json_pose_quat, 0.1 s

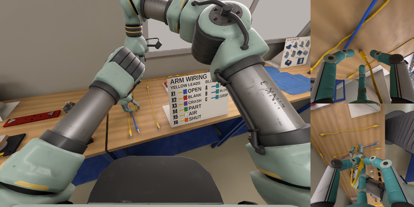R 551 78 329, 0 1 -100, -90 44 0, 7, tips 0 -13 144, 10 5 143, -10 5 143. L 580 142 49, 13 -39 -91, 99 13 9, 45, tips 0 30 146, 27 -15 147, -26 -15 146. Base. Head 0 46. Camera 108 1 578, 69 0 -72, 0 -100 0
{"right": {"position": [0.551, 0.078, 0.329], "rotation": [0.003, -0.530, 0.848, 0.002], "gripper": 0.007, "thumb": [0.000, -0.013, 0.144], "index": [0.010, 0.005, 0.143], "middle": [-0.010, 0.005, 0.143]}, "left": {"position": [0.580, 0.142, 0.049], "rotation": [0.185, 0.649, 0.730, -0.106], "gripper": 0.045, "thumb": [0.000, 0.030, 0.146], "index": [0.027, -0.015, 0.147], "middle": [-0.026, -0.015, 0.146]}, "base": [0.000, 0.000, 0.000], "head": [0.001, 0.800]}

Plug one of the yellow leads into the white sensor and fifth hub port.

{"right": {"position": [0.551, 0.078, 0.328], "gripper": 0.022, "thumb": [0.000, 0.011, 0.128], "index": [-0.019, -0.012, 0.116], "middle": [0.018, -0.014, 0.118]}, "left": {"rotation": [0.186, 0.649, 0.730, -0.107], "middle": [-0.025, -0.015, 0.146]}}
